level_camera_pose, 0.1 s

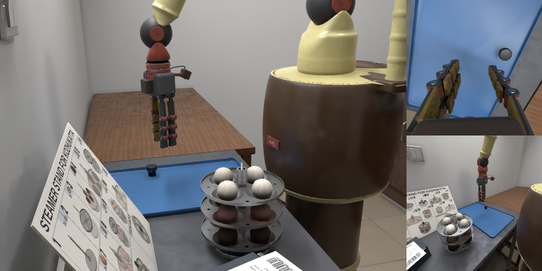R -119 342 1039, 1 100 -1, -54 1 84, 50. Camera 490, -1 31 95, 100 2 0
R470585510501600499446501584050

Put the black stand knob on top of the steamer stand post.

R464592519500600500446500584050
